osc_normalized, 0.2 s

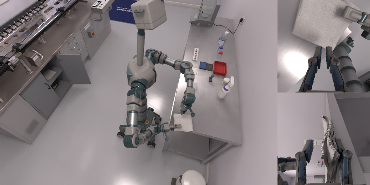R 428 -266 928, 93 37 -1, -1 -1 -100, 49. L 426 -169 1023, -1 0 -100, -79 -62 1, 10. Base. Camera 263 -900 2213, -17 56 -81, 95 30 0

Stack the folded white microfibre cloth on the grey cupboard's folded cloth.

[-0.013, -0.006, -0.036, -0.003, 0.000, 0.007, 0.15, 0.000, 0.000, 0.000, 0.000, 0.000, 0.000, 0.79, 0.000, 0.000, 0.000]
